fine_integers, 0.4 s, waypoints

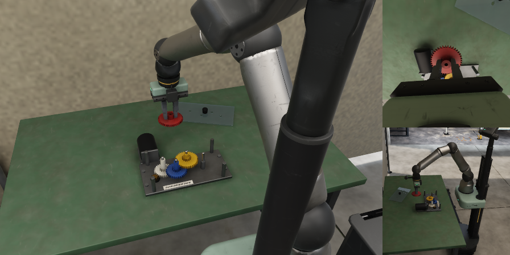R 559 177 132, 1 0 -100, 4 -100 0, 23. Base. Camera -287 332 750, 76 -20 -62, -26 -97 0
55857,17698,13185,-31390,-654,-119,2293,0,0,0

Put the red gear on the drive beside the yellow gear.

40989,11057,11838,-31443,-1144,-22,0,-1,0,0
